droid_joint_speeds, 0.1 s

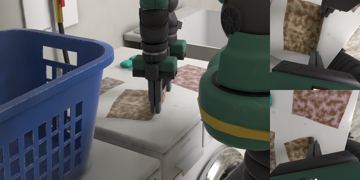R joints 9 52 15 102 -26 29 -90, 497 -175 31, 0 0 -100, -92 -40 0, 2. L joints -22 53 13 100 -22 29 -18, 438 -39 31, 0 0 -100, -92 -39 0, 2. Torso joints 738. Camera -213 828 563, 59 -70 -40, -78 -63 -4

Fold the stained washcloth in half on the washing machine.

[0.00, -0.02, 0.01, 0.01, 0.00, 0.01, 0.00, 1.00, 0.00, -0.02, 0.01, 0.01, 0.00, 0.01, 0.00, 1.00, 0.000]
